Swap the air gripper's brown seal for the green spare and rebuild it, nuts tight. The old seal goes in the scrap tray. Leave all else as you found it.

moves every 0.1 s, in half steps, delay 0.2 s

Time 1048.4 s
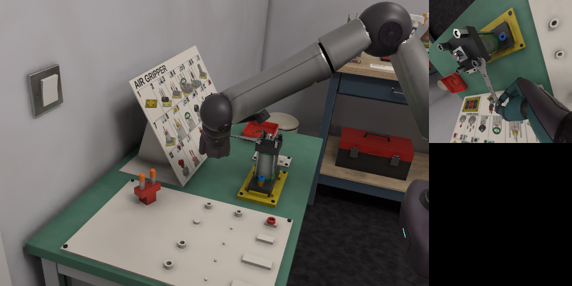C527 R511620489490513599512599488000t515542624i516554625m506545563r490543556l478542551e583538439

R496500487500488500500
R497498492500492500500
R501498496
hold
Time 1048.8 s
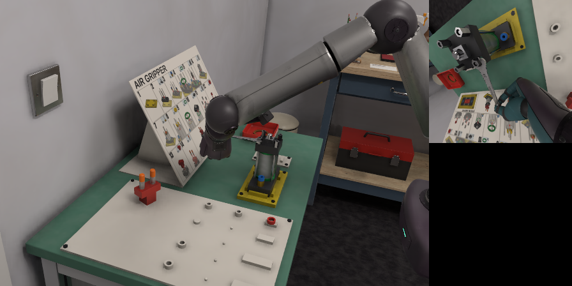C527 R510620487484513598512599489000t515541624i516554625m506545563r490543556l478542551e584537439

hold
hold
R496496501500500502500
R489494505
R483492506499498504500
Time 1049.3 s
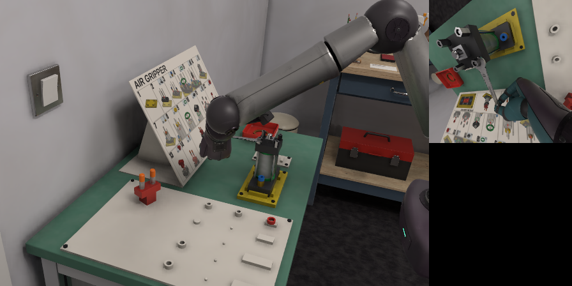C527 R510620486483513598512599489000t515541624i516554625m506545563r490543556l478542551e585537438

R481492506501498504500
R487492504
hold
R500496502500500502500
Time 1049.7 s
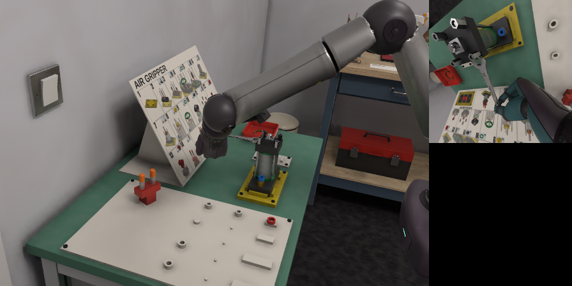C527 R507619487482513597510599489000t515541624i516554625m506545563r490543556l478542551e584537439

hold
R502498502
hold
hold
R500484502501500504500
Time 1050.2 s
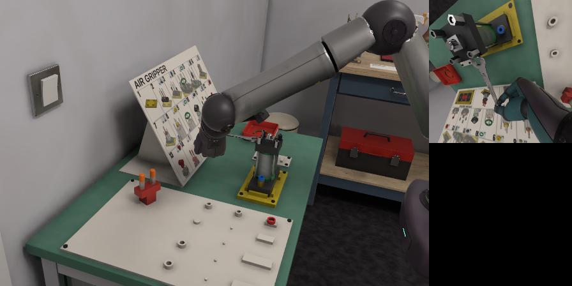C527 R506619487482513597509599489000t515541624i516554625m506545563r490543556l478542551e584537439

R500470502501500506500
R499462504503498508500
R501462506503494508500
R501472506501484506500
R503482504499474504500
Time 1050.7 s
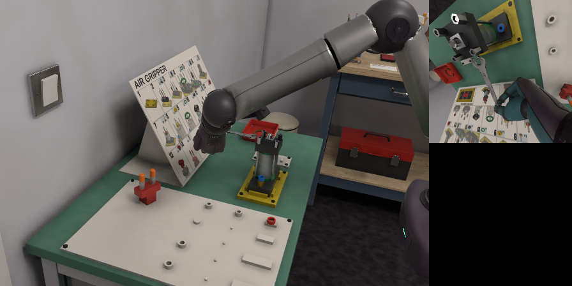C527 R506615488481511598506599490000t515541624i516554625m506545563r490543556l478542551e586535438

R505490505500466502500
R510498503500462502500
R510506503500466500500
R510516503500474500500
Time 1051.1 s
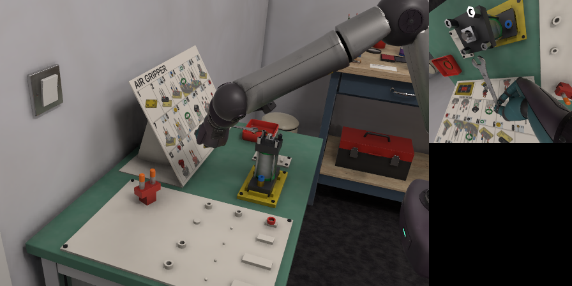C527 R505612488467510594505599491000t515541624i516554625m506545563r490543556l478542551e592531439

R506526503500484500500
R506532503
R504524501
R504514501
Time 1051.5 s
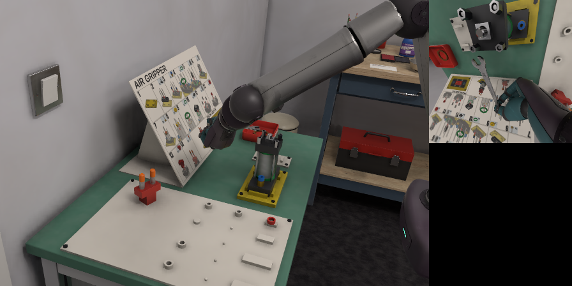C527 R506615488455510589506600492000t516541624i516554625m506545563r490543556l478542551e594529440

Rt500511495
hold
hold
hold
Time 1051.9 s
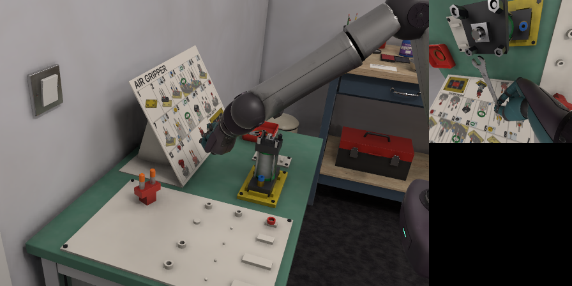C527 R506618488454510588506600492000t515542624i516554625m506545563r490543556l478542551e594530440

hold
R503498492500494500500
R504498484500486500500
R506498472502476498500
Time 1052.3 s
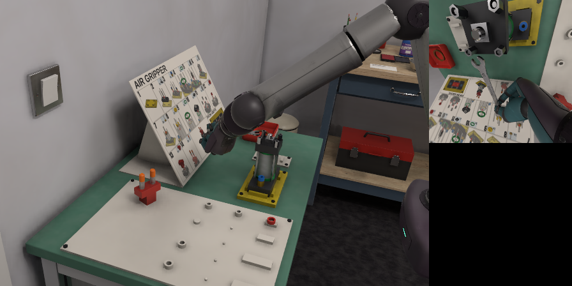C527 R506618488453510588506600492000t515541624i516554625m506545563r490543556l478542551e594530439

R507500465502468498500
R509500461502464498500
R511500461502464498500
R512500467502470498500
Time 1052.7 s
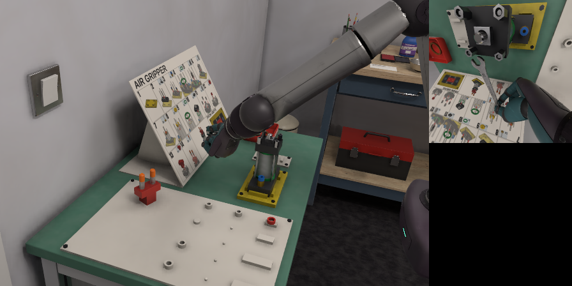C527 R506618483441509580508600495000t515541624i516554625m506545563r490543556l478542551e598527438

R513500477502478498500
R515500490502486500500
R518500498
R520500505
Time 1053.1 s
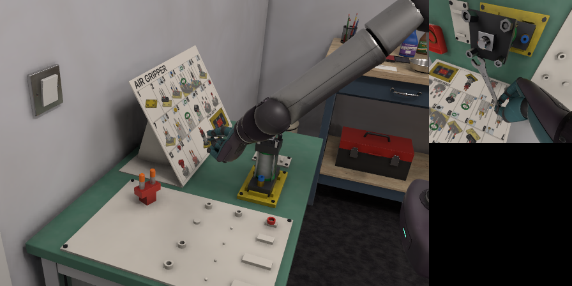C527 R507618478430509571509600497000t515541624i516554625m506545563r490543556l478542551e602525437

R521498507
hold
hold
hold
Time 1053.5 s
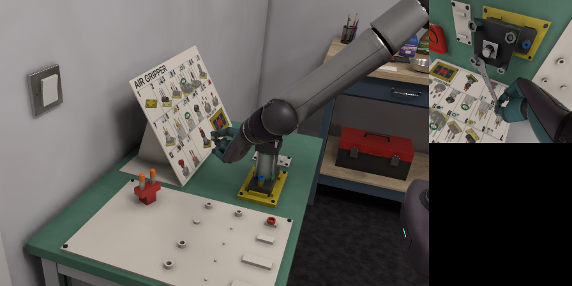C527 R510618479429508570509600498000t515541624i516554625m506545563r490543556l478542551e604524437

hold
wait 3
R503504506497502496500
R504508515493504491500
R503512525494514487500
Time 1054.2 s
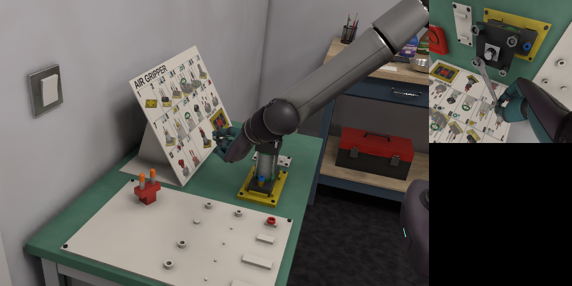C527 R510618479429509570509600497000t515541624i516554625m506545563r490543556l478542551e604524437

R500512530498524486500
R502510533499532490500
R502504533501536494500
R504500535500536498500
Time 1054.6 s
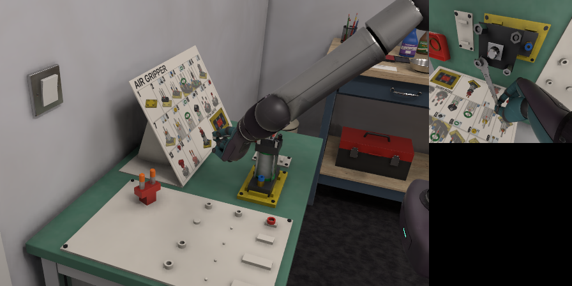C527 R510620483438515577516599494000t515541624i516554625m506545563r490543556l478542551e600526440

R505500537500538498500
R507498537500538500500
R508500535500538500500
R510498536500538500500
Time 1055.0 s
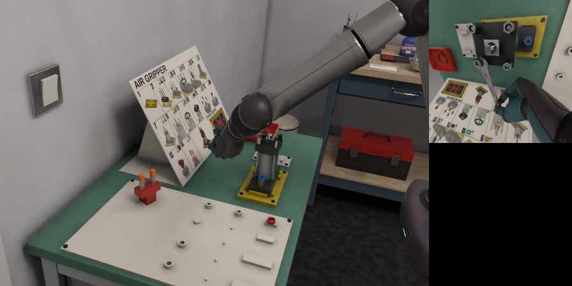C527 R511621489455516588515598490000t515541624i516554625m506545563r490543556l478542551e595529441

R512498536500538500500
R514498536500538500500t501509497i502489496
R516498534500538500500t501511497i502488496
R518498535500536500500t501511496i502488495
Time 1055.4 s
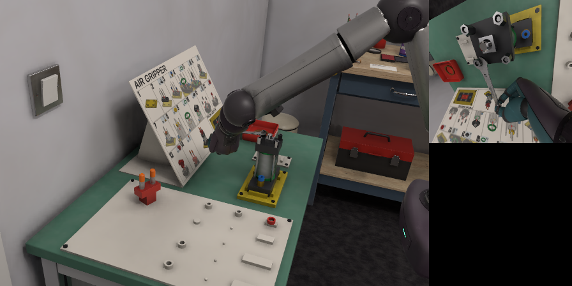C527 R513621495474516595513598487000t515541624i516554625m506545563r490543556l478542551e590533442

R520498535500536500500
R520500533500536500500i502487495
R520498531500536500500
R521500525500532500500
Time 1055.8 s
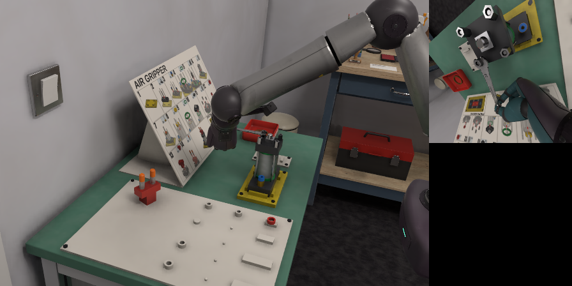C527 R516620500494516599510598485000t515541624i516554625m506545563r490543556l478542551e586537444

R518498520500526500500
R515498512500518500500
hold
hold
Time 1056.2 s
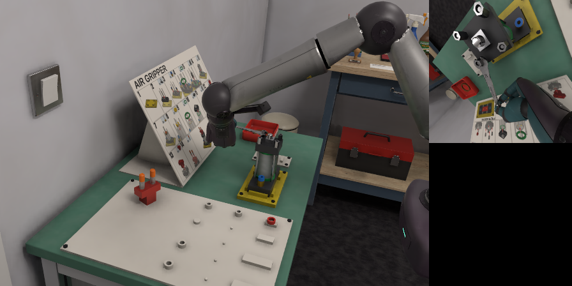C527 R519621504509516598508598484000t515541624i516554625m506545563r490543556l478542551e583539445

hold
hold
R502500500
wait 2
R497498496500492500500
R493498493500486500500
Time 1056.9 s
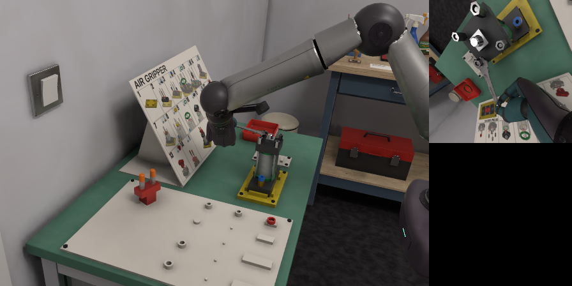C527 R520621504511516598508598483000t515541624i516554625m506545563r490543556l478542551e582540445

R487496490502484500500
R483494492502486502500
R480492499501490504500
R479490507501494504500
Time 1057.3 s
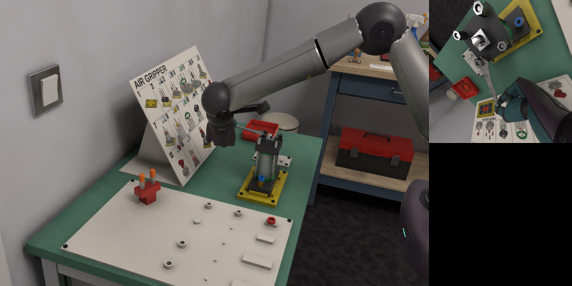C527 R518620503506515599508598484000t515541624i516553625m506545563r490543556l478542551e583539445

R485492508501496504500
hold
hold
hold
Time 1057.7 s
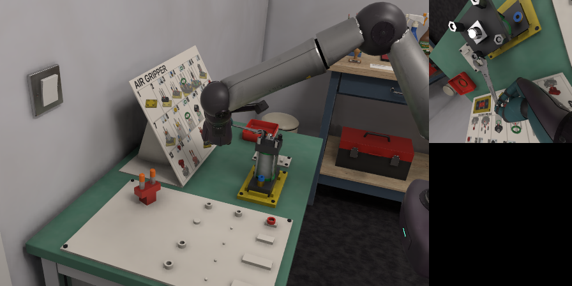C527 R514619504502514599507599486000t515541624i516553625m506545563r490543556l478542551e583539445

hold
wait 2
R502482502501500504500
R500466502505500507500
R497460496505496509500
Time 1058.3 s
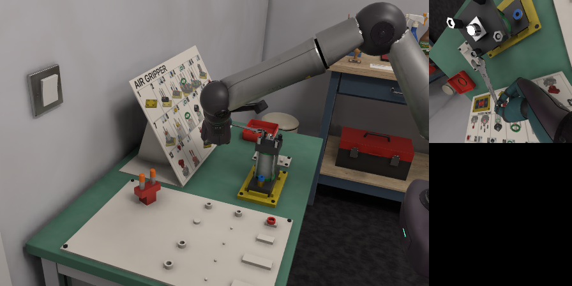C527 R514619504501514599506599486000t515541624i516553625m506545563r490543556l478542551e583539445

R494464487505490509500
R489474476503478506500e525476479
R486484466501466504500
R485490460500458502500
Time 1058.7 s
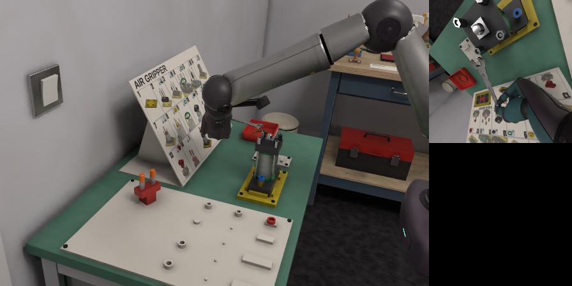C527 R513614503498511599503599489000t515541624i516553625m506545563r490543556l478542551e586536443

R486494456500452500500
R488498452500450500500
R490498450500450500500
R493498447500450500500
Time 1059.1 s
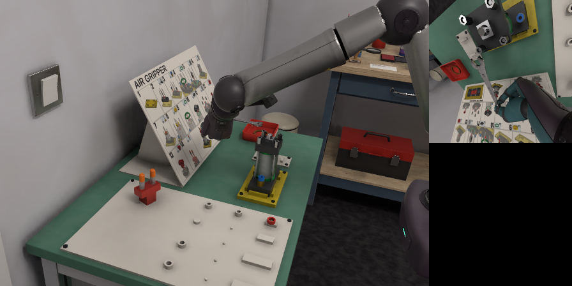C527 R509612497475511596504599490000t515541624i516553625m506545563r490543556l478542551e592531440

R497498447500450500500
R501500448500450500500
R503500448498450500500
R507500448498450500500
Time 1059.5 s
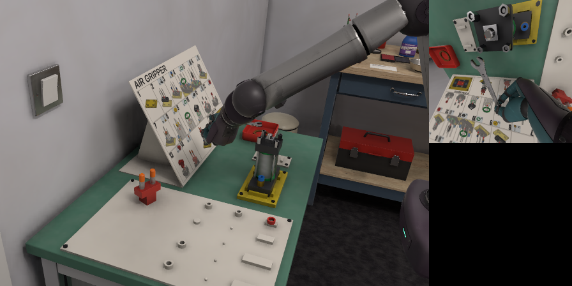C527 R507612488450511586506599492000t515541624i516553625m506545563r490543556l478542551e600526439

R509500449500450500500
R513500449500450500500
R516502452500452500500
R518506456500458500500
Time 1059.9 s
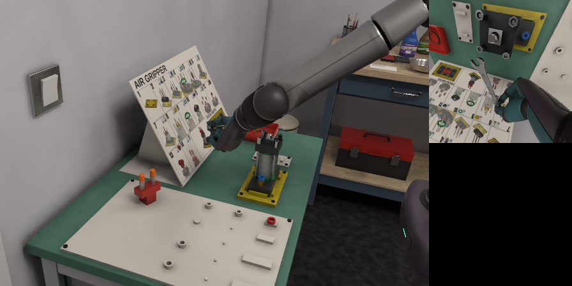C527 R506612479429511569509599493000t515541624i516553625m506545563r490543556l478542551e607523438

R517510464500466500500
R511522475500478500500
R506532487
R503528494
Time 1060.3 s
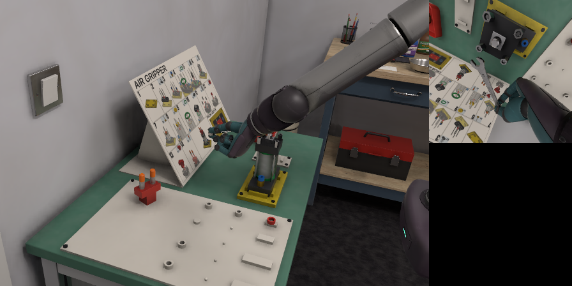C527 R508613471415510552510599496000t515541624i516553625m506545563r490543556l478542551e612521437

hold
R504506501
hold
R504500501
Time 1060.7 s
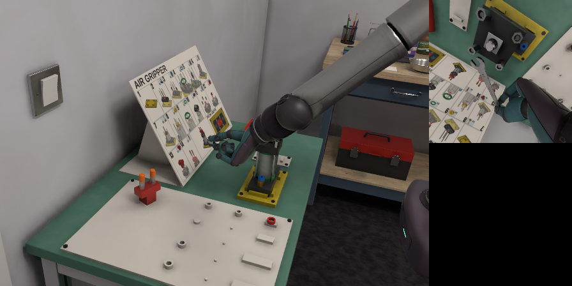C527 R508617470413511549510599496000t515541624i516553625m506545563r490543556l478542551e610521437

hold
hold
R504498502500504500500
R505500505500510502500
R507500507500510502500
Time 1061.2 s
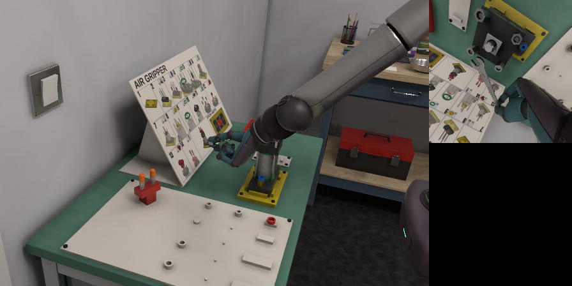C527 R508618470413511549510599496000t515541624i516553625m506545563r490543556l478542551e610521437

R511500507500510502500
R515498510
R517498510
R517498510
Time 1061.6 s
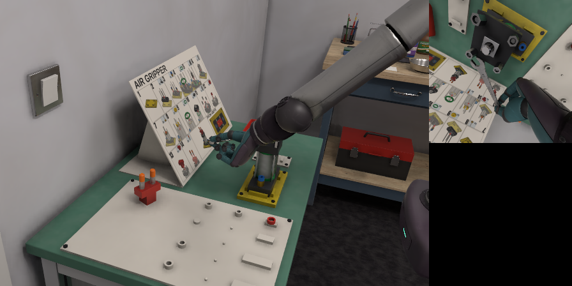C527 R509618471416510553509600495000t515541624i516553625m506545563r490543556l478542551e609521437

R517500510
R513498508
hold
hold
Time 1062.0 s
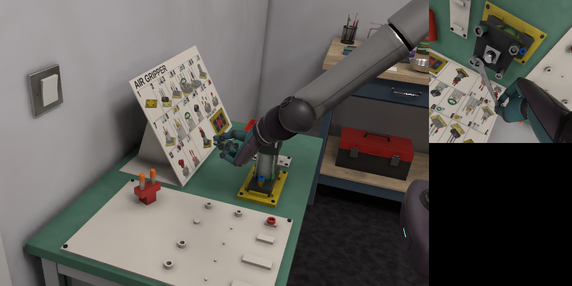C527 R511618472416510554509600495000t515541624i516553625m506545563r490543556l478542551e611521437

hold
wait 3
R504502502500500498500
R503504506501498494500
R503508508501496490500
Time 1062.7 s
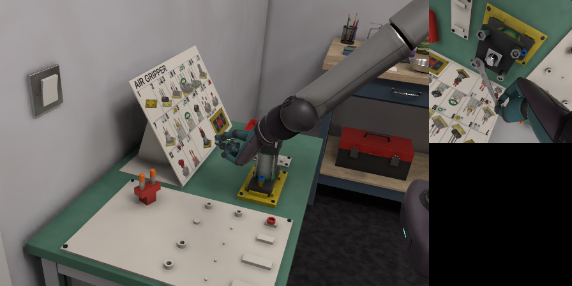C527 R512618472416510554509600495000t515541624i516554625m506545563r490543556l478542551e611521437

R502508512502498488500
R502508512503502490500
R502508512505506491500
R500506512505510493500
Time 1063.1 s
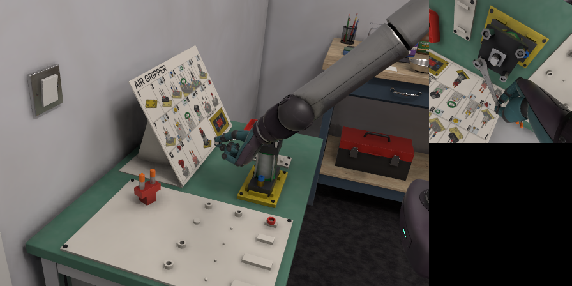C527 R512619474417514553514599496000t515541624i516554625m506545563r490543556l478542551e610521438

R500504512503512494500
R500500512500514498500
R500498514500516500500
R500498514500516500500
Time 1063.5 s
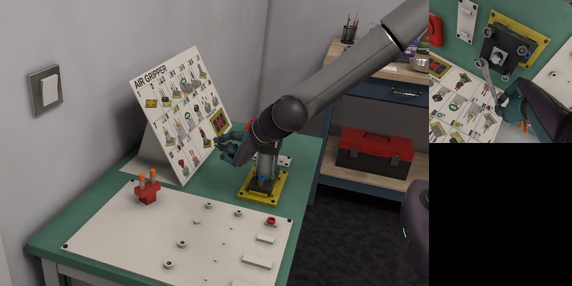C527 R511620476420516558517598497000t515541624i516554625m506545563r490543556l478542551e607522438

R500498516500516500500
R500500516500516500500
R502498516500516500500
R502498516500516500500
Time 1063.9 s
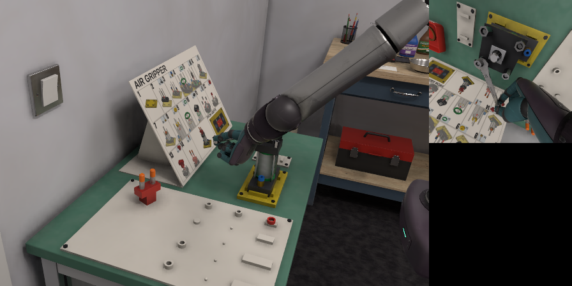C527 R511621478425516565517598496000t514541624i516554625m506545563r490543556l478542551e605523438

R502498516500516500500
R502498516500516500500
R502498518500516500500
R502498516500516500500
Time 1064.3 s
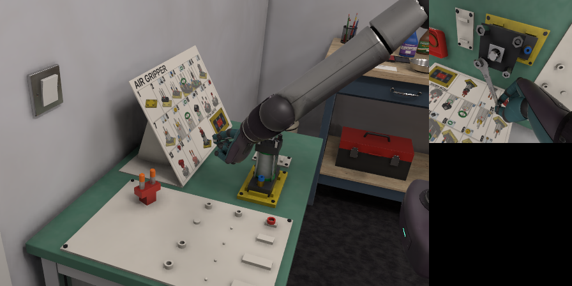C527 R510621480431516571517598494000t514541624i516554625m506545563r490543556l478542551e603525439

R504498517500516500500
R504498517500516500500
R504498519500516500500
R504498519500516500500t502511497
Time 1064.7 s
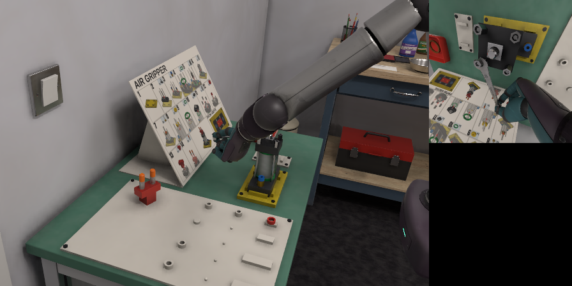C527 R510621483437516576516598492000t514541624i516554625m506545563r490543556l478542551e601526439

R504498519502516500500
R504498517502516500500
R504498517500516500500
R506498519500516500500
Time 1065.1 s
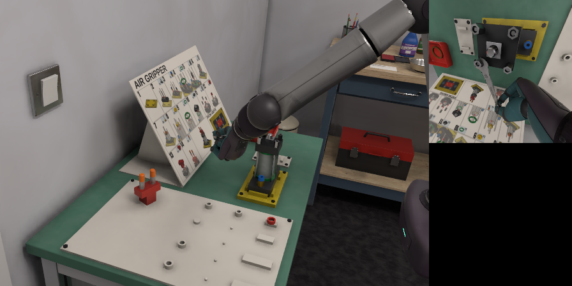C527 R511621485444516581516598491000t514541624i516554625m506545563r490543556l478542551e599527439

R506498519500516500500
R506498519500516500500
R506498517500516500500
R508498517500516500500
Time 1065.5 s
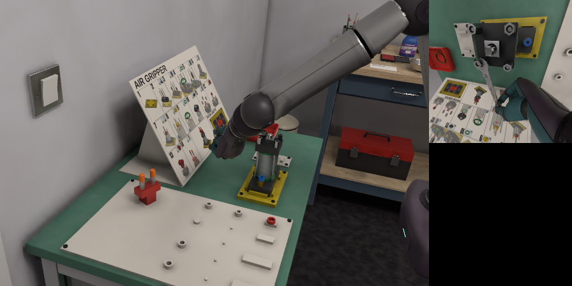C527 R511621488451516585515598490000t514541624i516554625m506545563r490543556l478542551e596528440

R508498519500516500500
R508498519500516500500
R508498519500516500500t503511496
R508498517500516500500
